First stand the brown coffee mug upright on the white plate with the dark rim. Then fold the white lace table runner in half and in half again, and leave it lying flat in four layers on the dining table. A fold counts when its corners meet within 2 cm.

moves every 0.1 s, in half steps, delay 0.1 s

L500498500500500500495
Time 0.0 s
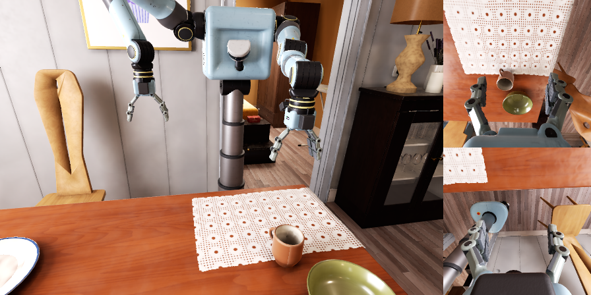C523 R435559452500600500401500483104e401437486 L552571400500600499598500518104e563501478

L506498499497502499500
L514498497496506500482
R501498502 L529502496493514499500
L545500490487520497479
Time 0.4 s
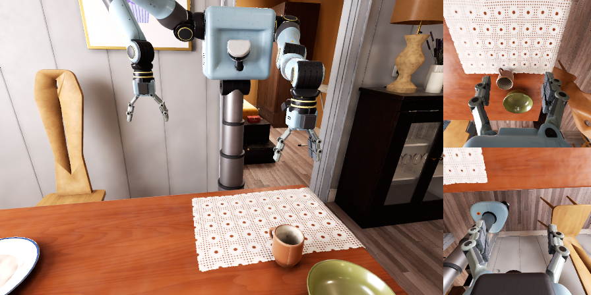C523 R435559452500600500401500483104e402437486 L554570399500600497599501514088e563505479

L555500489484526495500
L561498487483528493478
L562498486483530493500
L561498487484530495477
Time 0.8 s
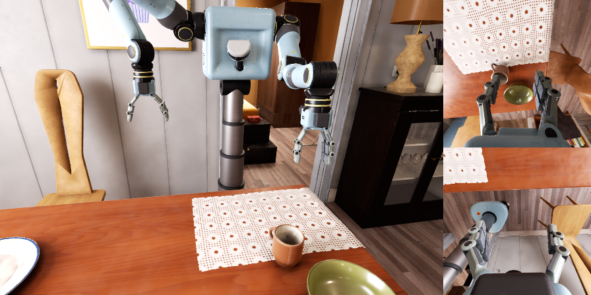C523 R435559452500600500401500483104e401437486 L566570397502599486600497495061e567516484

L562498488482528496500
L562498486482528496477
L562500486481528494500
L561498487481528494477
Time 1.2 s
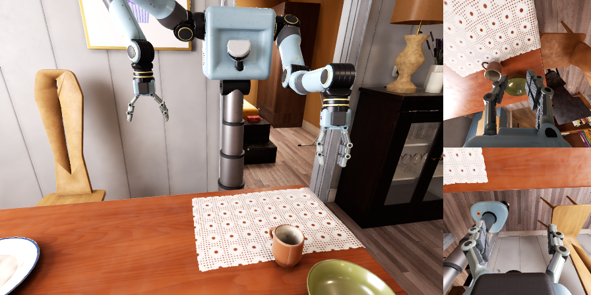C523 R435559452500600500401500483104e401437486 L579570393501596473596492475031e573523488

L561498487484528495500
L561498487484530495484
L557498488484528495500
L551498489485524497492
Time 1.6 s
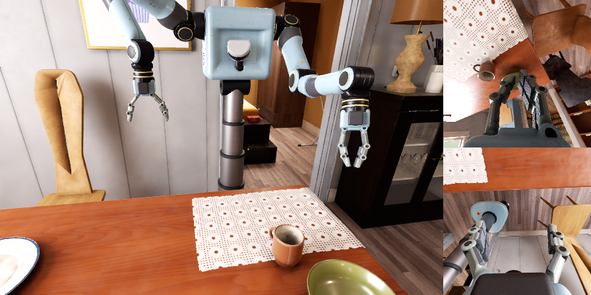C523 R435559452500600500401500483104e401437486 L591569390498592462589484456004e581527490

L538496491487518497500
L525498496492512497500
L512500498495506498500
hold
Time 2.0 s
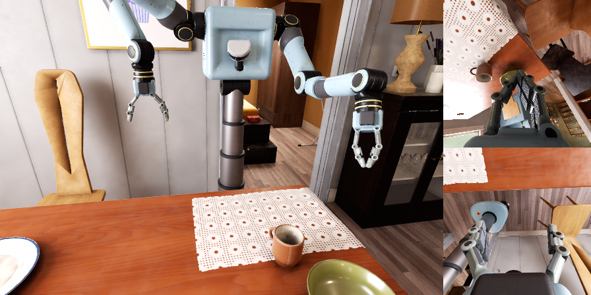C523 R435559452500600500401500483104e401437486 L598569389494589455582479447000e588528492

hold
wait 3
R499498498
R497496495497502499500
R494492488495504498500
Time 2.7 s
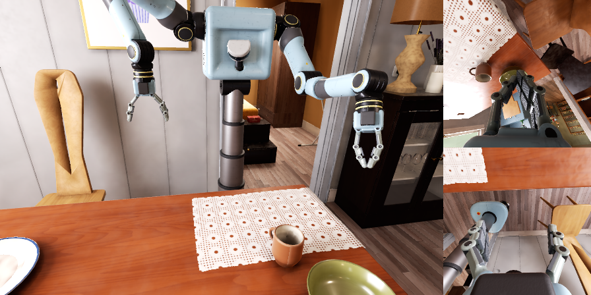C523 R435559452500600500401500483104e402437486 L599569389494589454582478447000e588529493

R490490480494506497500
R486486473491508496500
R483484468489508492500
R480480461486510491500
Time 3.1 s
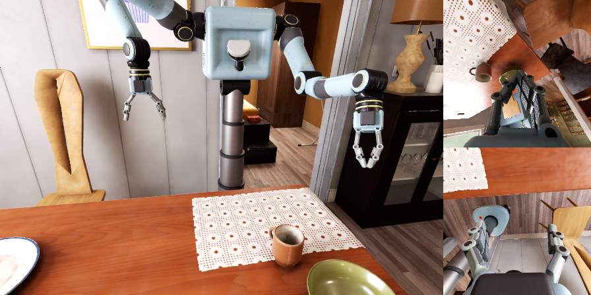C523 R433557449502600496401501486104e397439490 L599569389494589454582478447000e588529493

R476480458485512492500
R473478456484514490500
R471476452483516489500
R466474452482518487500
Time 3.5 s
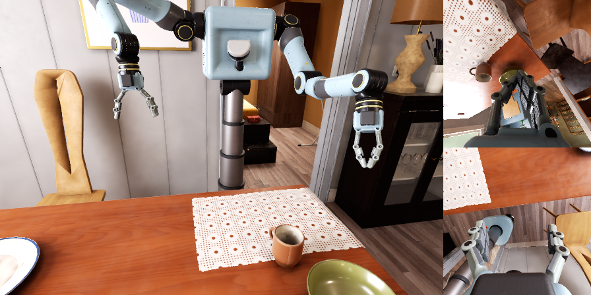C523 R428552439508598484400507495104e388445498 L599569389494589454582478447000e588529493

R465476450481520485500
R465478450482520482500
R466482452482520482500
R469486453481520481500
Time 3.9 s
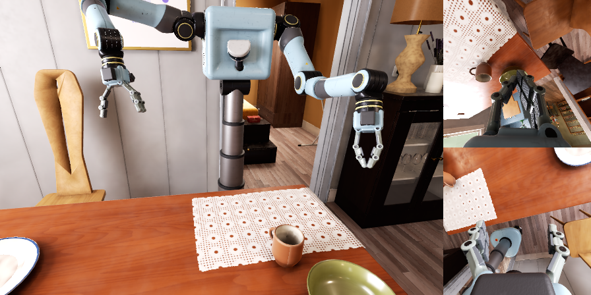C523 R421547429516594470402519507104e379457509 L599569389494589454582478447000e588529493

R473492453482520478500e478610545
R481498454483520475500e490614532
R489504454486520473500
R500508453488518472500
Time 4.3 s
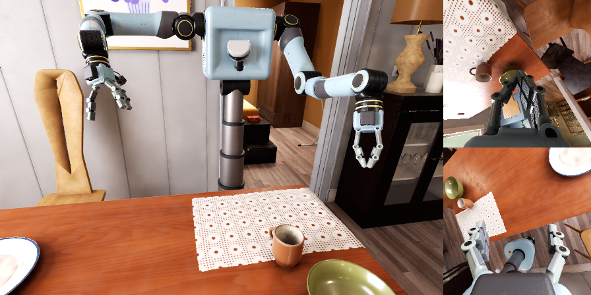C523 R415544420524587458407533516104e375479518 L599569389494589454582478447000e588529493

R510516450488516472500
R518520448490516476500
R527526443493518479500
R539530441496516479500
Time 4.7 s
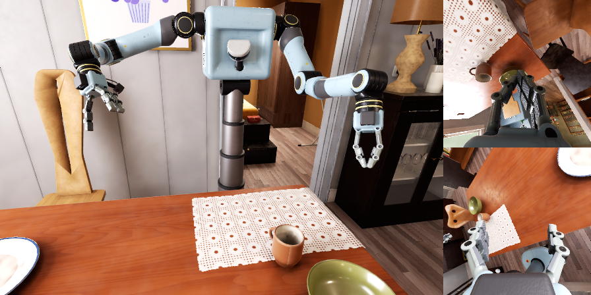C523 R415547408535576446420554524104e381506518 L599569389494589454582478448000e588529493

R558530438501514479500
R578526437502510478500
R600520437503506480500
R615516436502502483500
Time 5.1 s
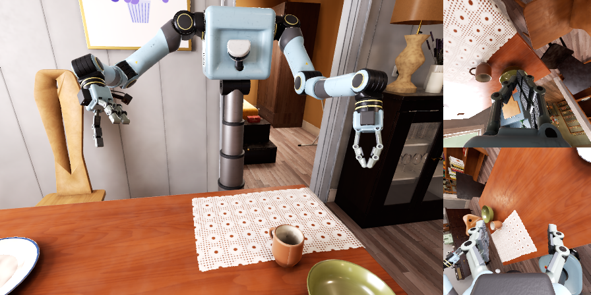C523 R425553395541570442432566532104e398527507 L599569389495589454582478448000e588529493

R623514429498494492500
R624518422488486502500
R625526419476478515500
R629530422470472525500
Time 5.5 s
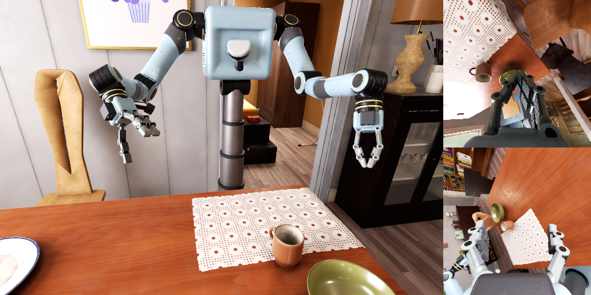C523 R450557380549566443436572528104e423537491 L599569389495589454582478448000e588529493

R638528431468468530500
R647522444467466533500
R655514460468462534500
R657504473469460536500
